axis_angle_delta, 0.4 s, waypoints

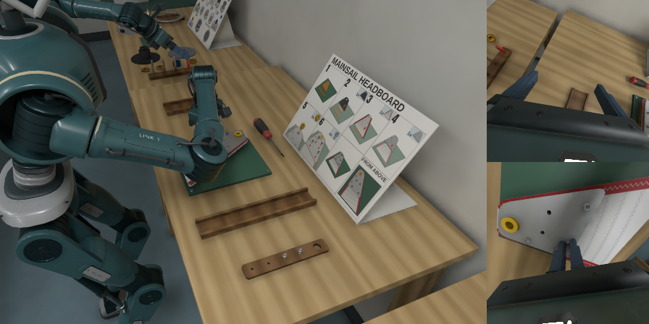R 420 -6 891, -1 1 -100, -81 -59 0, 10. L 446 365 1030, 70 11 -71, 15 -99 0, 110. Base. Camera 168 -885 1541, 30 71 -63, 92 -39 0

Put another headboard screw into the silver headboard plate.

right position: 0.0 -0.1 0.0; rotation: -0.02 0.00 -1.00 15.8; gripper: 2.5
left position: 0.0 0.0 0.0
base: 0.0 0.0 0.0
